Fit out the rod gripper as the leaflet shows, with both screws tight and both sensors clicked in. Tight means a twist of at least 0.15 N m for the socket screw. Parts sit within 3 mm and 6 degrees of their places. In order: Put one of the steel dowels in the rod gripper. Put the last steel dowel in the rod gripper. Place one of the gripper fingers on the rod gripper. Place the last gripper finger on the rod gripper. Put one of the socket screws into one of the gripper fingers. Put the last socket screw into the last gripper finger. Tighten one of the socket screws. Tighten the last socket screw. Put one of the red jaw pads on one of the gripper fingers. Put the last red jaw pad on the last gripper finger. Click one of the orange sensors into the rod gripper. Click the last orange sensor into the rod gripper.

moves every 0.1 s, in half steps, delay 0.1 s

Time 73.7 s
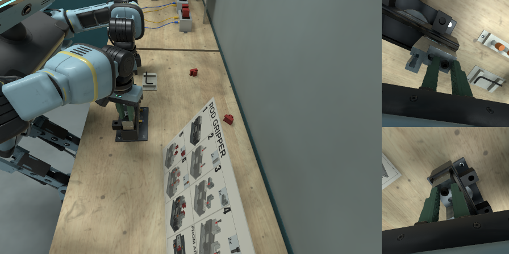C549 R460643380500600500402500519019e423574313 L455644422500600500468500595019e445604497

R501500499500414500500 L500500500500414500500
R500500500500390500500 L500498500500390500500
R500502500500386500500e512524492 L500498500499386499500
R500502500500384500500 L500500500499384499500
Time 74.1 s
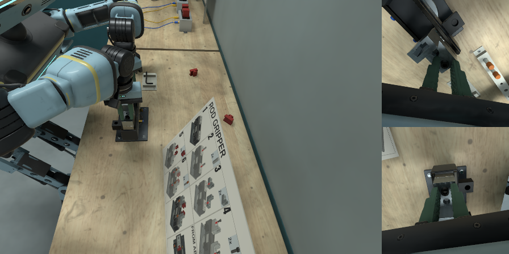C549 R460643380500600500406500467019e425579311 L455644422500600500425500566019e444601497

R500500500501384501500 L500500500499384501500
R500500500501384501500 L501500499499384501500e493476501
R500500500500384500500 L501500499500384500500
R500500500500384500500e507520496 L499500499500384500500
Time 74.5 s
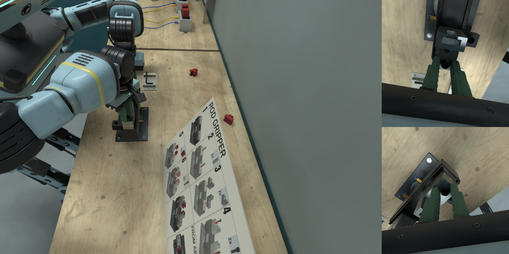C549 R460643380500600500464500407019e428585309 L455644421500600500401500485019e443596497

R500500500500384500500 L499500501500384500500
R501500501500384500500 L500498500500384500500
R500500500501384501500e507520496 L500500500500384500500e490474501
R500500500501384501500 L500500500499384499500
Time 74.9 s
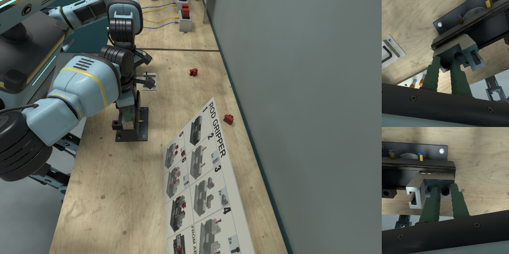C549 R460643380500600500548500412019e430590308 L455644422500600500447500415019e441592497

R500500500500384500500 L500500500499384499500
R500502500500384500500e507520499 L500500500499386501500
R500502500501386501500 L500500500499386501500
R500500500501386501500 L500498500500384500500e486466494
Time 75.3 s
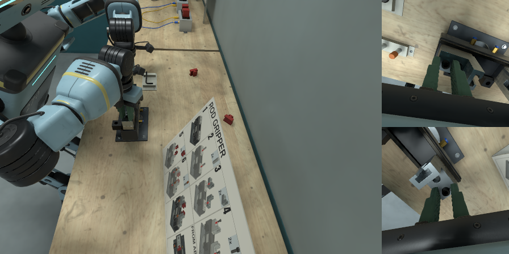C549 R460643380500600500598500480019e431594308 L455644422500600500531500405019e439587497

R500500500500384500500 L499500499500384500500
R500500500500384500500e504510502 L499500499500384500500
R500500500500386500500 L500500500499388501500
R500500500500422500500 L500498500499422501500
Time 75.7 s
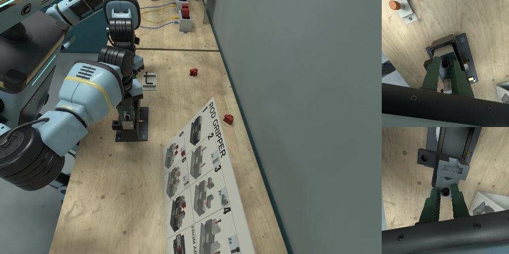C549 R460644380500600500579500561019e432598308 L455644421500600500592500462019e437580496

R500502500499470501500 L500500500500468500500
R500500500
R500500500500500500500
hold
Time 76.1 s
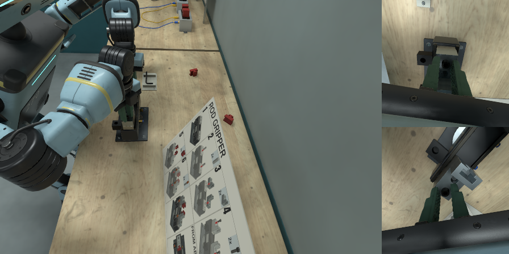C549 R460644380500600500553500585019e433599308 L455644421500600500600500496019e435578495

R500500500500500500488 L500500500500502500488
hold
hold
hold
R500500500500504500500 L500500500500502500500
